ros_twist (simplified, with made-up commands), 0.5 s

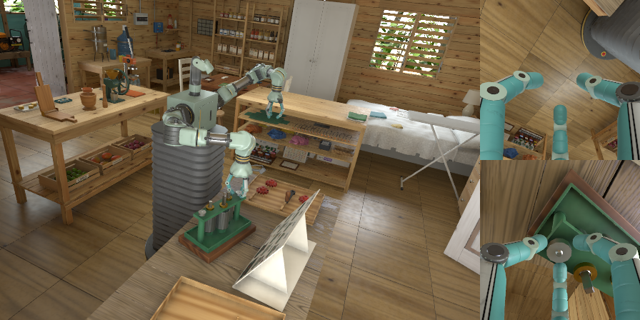R 510 -416 181, 1 0 -100, -16 -99 -1, 36, tips 0 -26 147, 23 13 147, -23 13 147. L 409 276 329, 0 0 -100, -39 -92 0, 46, tips 0 31 146, 27 -15 147, -27 -15 147. Base. Camera 931 -1540 910, -32 84 -43, 91 40 10

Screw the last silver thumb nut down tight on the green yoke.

right_twist: {linear: {x: -0.002, y: -0.001, z: 0.000}, angular: {x: -0.01, y: 0.01, z: 0.90}}
right_gripper: {position: 0.022}
right_thumb: {thumb_x: 0.000, thumb_y: 0.016, thumb_z: 0.000}
right_index: {index_x: -0.012, index_y: -0.007, index_z: 0.000}
right_middle: {middle_x: 0.015, middle_y: -0.008, middle_z: 0.000}
left_twist: {linear: {x: 0.000, y: 0.001, z: 0.000}, angular: {x: 0.00, y: 0.00, z: 0.00}}
left_gripper: {position: 0.046}
left_thumb: {thumb_x: 0.000, thumb_y: 0.000, thumb_z: 0.000}
left_index: {index_x: 0.000, index_y: 0.000, index_z: 0.000}
left_middle: {middle_x: 0.000, middle_y: 0.000, middle_z: 0.000}
cmd_vel: {linear: {x: 0.000, y: 0.000}, angular: {z: 0.000}}
